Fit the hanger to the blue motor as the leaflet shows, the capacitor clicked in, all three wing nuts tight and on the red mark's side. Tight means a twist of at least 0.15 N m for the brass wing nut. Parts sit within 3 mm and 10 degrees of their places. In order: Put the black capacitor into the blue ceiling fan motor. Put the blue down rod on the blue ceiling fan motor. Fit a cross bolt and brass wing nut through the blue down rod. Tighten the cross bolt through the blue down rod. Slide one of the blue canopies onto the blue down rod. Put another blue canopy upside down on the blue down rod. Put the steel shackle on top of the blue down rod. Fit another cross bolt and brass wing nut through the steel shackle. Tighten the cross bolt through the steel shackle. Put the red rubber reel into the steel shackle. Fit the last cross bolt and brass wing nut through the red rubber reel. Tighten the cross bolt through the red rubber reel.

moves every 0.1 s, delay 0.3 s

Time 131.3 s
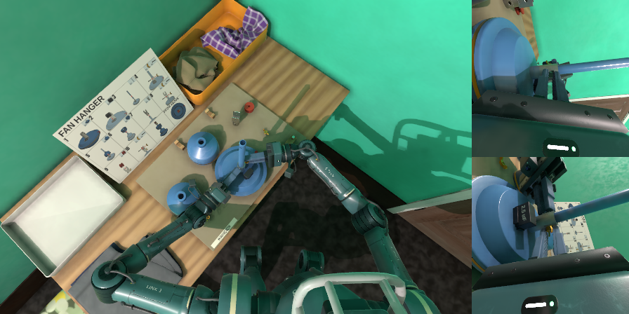C573 R505737321402512487487401511011e604727268 L501736312566499575527407476010e417698226

hold
R501501499500500500515 L500499500501500499514
R501501499500500500509 L500499500501500499509
R500499500 L500501500500500500500
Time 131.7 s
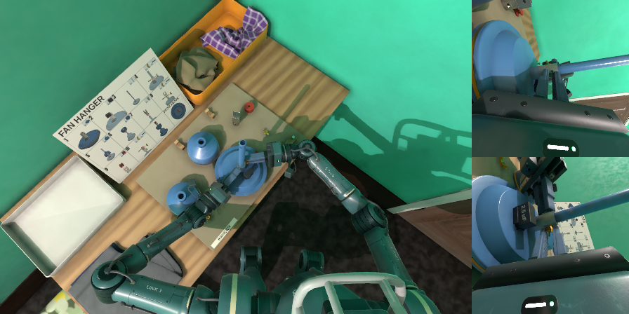C573 R505737321402512487487401511011e604727268 L501736312566500575528407475010e417698226

L500501500
R500499500500500500504 L500500499
R505499501 L497500496
R512499502 L493500492500500500504
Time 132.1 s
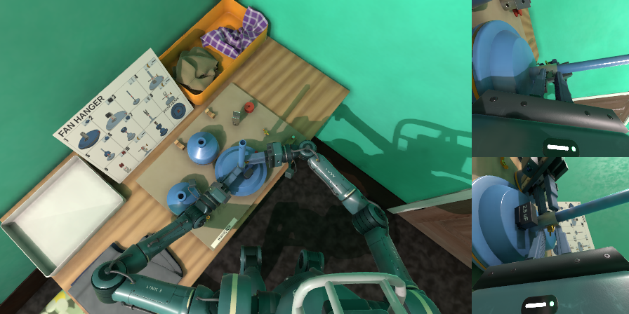C573 R506737321402512487486402511020e604727268 L501736312566499575528407474019e417698226

R523497503 L487501485
R532496504 L482500479
R542495505500502499500 L475497475
R547494505501505498504 L472491475
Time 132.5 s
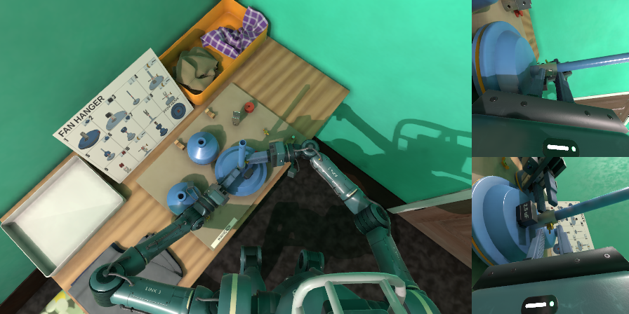C573 R508737321402512487486402511024e606727268 L499736310566499575528407474023e416697225

R552493503501507496500 L470479482e499473466
R554492502502508495500 L470467491
R555491500502508495497 L473458501
R554491499502508495500 L478458508
